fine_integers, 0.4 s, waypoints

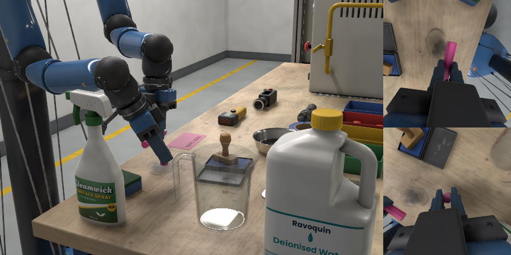R 605 -267 81, 36 30 -88, 65 -76 0, 18. L 510 -151 76, 0 -14 -99, -100 0 0, 16. Camera 1124 -1119 490, -44 84 -33, 89 46 -2
60524,-26665,8081,-27200,-9941,-6761,1788,51000,-15145,7628,21493,-21521,1534,1634

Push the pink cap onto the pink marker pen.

57887,-25370,16054,-25345,-6399,-12535,47,53182,-15735,10759,23890,-15440,537,0
